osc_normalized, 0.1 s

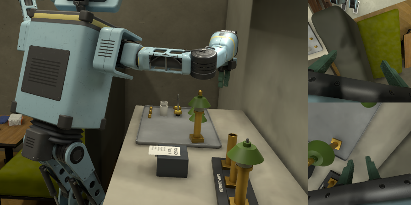R 401 -558 1075, 0 0 -100, 97 -26 0, 30. L 353 249 1213, 0 0 -100, 0 100 0, 110. Base. Camera -955 -1035 1382, 81 51 -28, 54 -84 4

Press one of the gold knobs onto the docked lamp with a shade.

[0.013, 0.020, -0.006, 0.012, -0.008, 0.014, 0.45, 0.000, 0.000, 0.000, 0.000, 0.000, 0.000, -1.00, 0.000, 0.000, 0.000]
